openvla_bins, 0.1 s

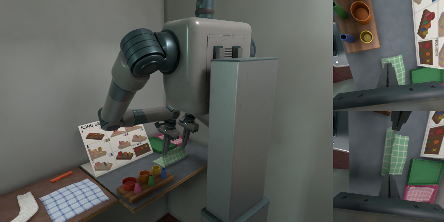R 112 208 1387, -15 90 42, -67 -40 62, 2. L -10 238 1276, -15 90 41, -67 -40 62, 2. Base. Camera 658, -2 -97 -26

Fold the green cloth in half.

120 134 139 122 130 123 0 119 134 139 120 130 121 1 128 128 128
